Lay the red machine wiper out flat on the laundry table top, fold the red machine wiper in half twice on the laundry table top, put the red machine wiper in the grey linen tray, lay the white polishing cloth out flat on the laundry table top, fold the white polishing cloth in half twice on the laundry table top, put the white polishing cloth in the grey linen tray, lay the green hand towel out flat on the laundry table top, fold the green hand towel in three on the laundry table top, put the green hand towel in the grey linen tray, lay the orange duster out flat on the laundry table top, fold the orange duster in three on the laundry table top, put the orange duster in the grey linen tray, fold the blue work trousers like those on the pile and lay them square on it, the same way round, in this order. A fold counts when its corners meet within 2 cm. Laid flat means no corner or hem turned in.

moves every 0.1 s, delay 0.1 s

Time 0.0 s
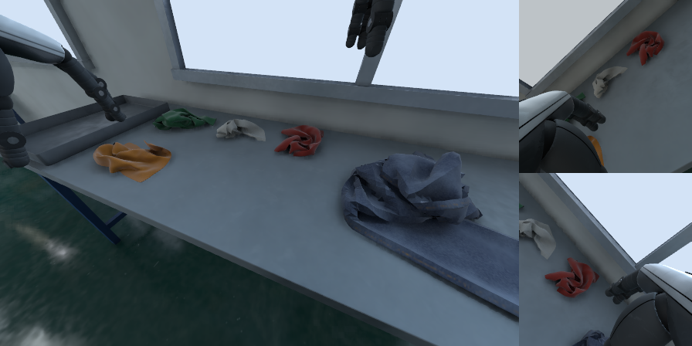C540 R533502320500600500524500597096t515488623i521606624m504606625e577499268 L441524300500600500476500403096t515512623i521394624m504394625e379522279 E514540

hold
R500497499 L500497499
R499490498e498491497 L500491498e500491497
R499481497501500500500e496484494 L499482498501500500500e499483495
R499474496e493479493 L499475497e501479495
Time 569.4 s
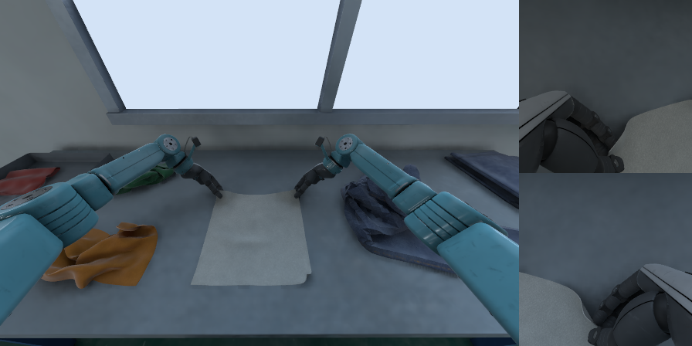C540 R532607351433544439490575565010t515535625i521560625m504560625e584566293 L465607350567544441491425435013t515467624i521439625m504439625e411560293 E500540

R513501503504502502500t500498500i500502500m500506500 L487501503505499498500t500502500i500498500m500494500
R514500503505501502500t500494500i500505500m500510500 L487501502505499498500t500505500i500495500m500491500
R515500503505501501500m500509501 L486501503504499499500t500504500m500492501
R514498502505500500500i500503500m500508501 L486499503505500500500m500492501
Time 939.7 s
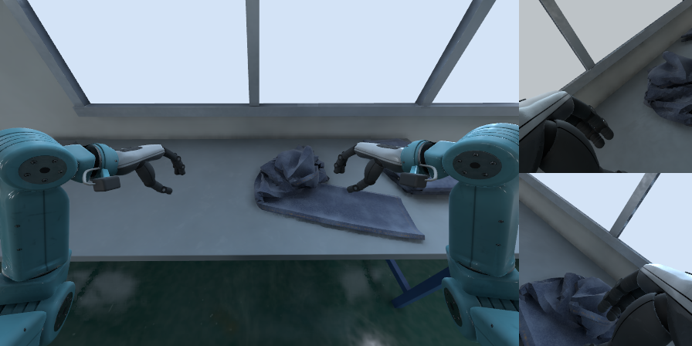C540 R553571330474595518476476594042t515519624i521575625m504575625e593591269 L446572330526595518477525406041t515481624i521425625m504425625e398592267 E500540

B500431500
B500432500
B501434500
B501436500
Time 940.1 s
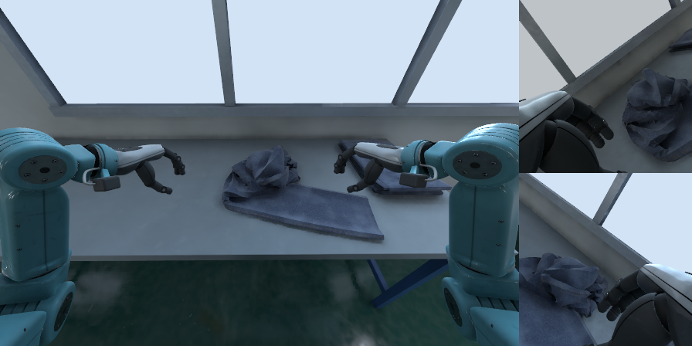C540 R553571330474595518476476594042t515519624i521575625m504575625e593591269 L446572330526595519477525406041t515481624i521425625m504425625e398592267 E500540

B500438500
B500440500
B500442500
B500445500
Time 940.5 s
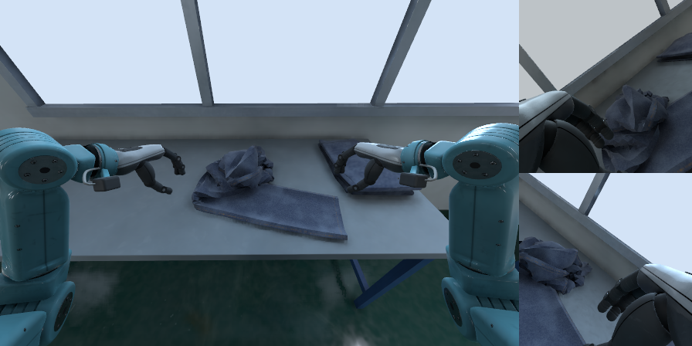C540 R553571330474595518476476594042t515519624i521575625m504575625e594591269 L446572330526595519477525406041t515481624i521425625m504425625e399592267 E500540

B500448499
B500450499
B500452500
B501455500
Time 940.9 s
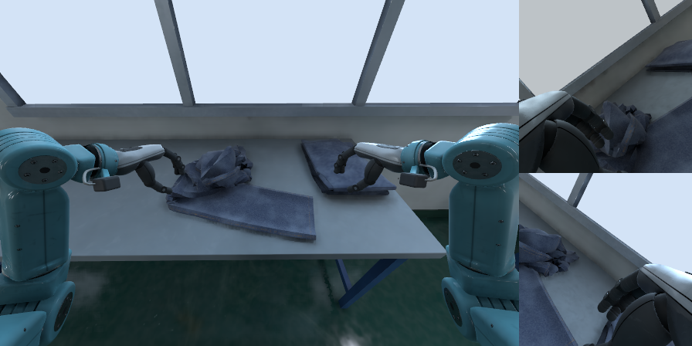C540 R553571330474595518476476594042t515519624i521575625m504575625e597591269 L446572330526595518477525406041t515481624i521425625m504425625e402592267 E500540

B501459500
B500462500
B500465500
B500468500
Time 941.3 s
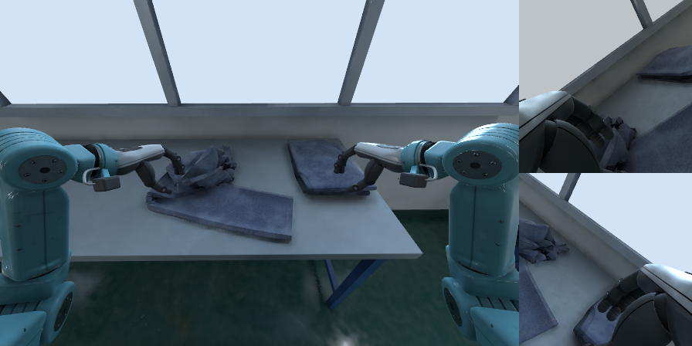C540 R553571330474595518476476594042t515519624i521575625m504575625e595591269 L446572330526595518477525406041t515481624i521425625m504425625e400592267 E500540

B500471500
B500475500
B500478500
B500482500
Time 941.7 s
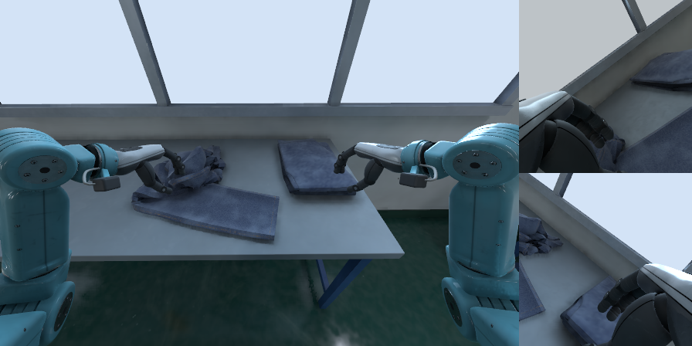C540 R553571330474595518476476594042t515519624i521575625m504575625e597591269 L446572330526595518477525406041t515481624i521425625m504425625e402592267 E500540

B500485500
B500489500
B500493500
B500496500
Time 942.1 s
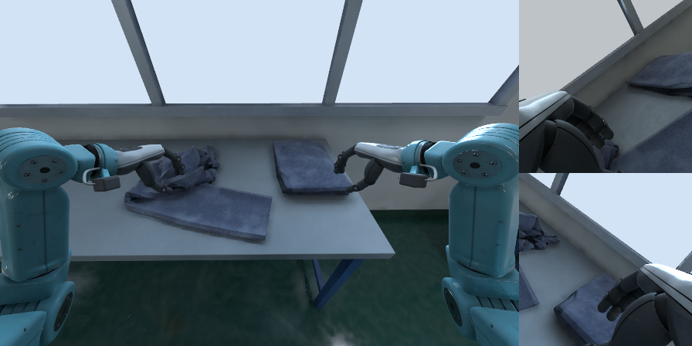C540 R553571330474595518476476594042t515519624i521575625m504575625e596591269 L446572330526595518477525406041t515481624i521425625m504425625e402592267 E500540

hold
hold
hold
B500499500
B502493500
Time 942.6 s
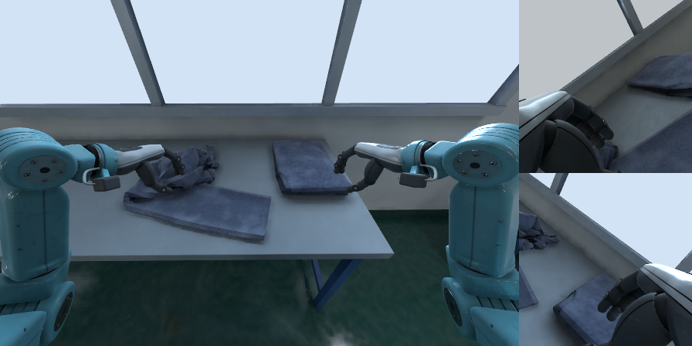C540 R553571330474595518476476594042t515519624i521575625m504575625e597591269 L446572330526595518477525406041t515481624i521425625m504425625e402592267 E500540

B506482500
B511469500
B515457500
B518449500
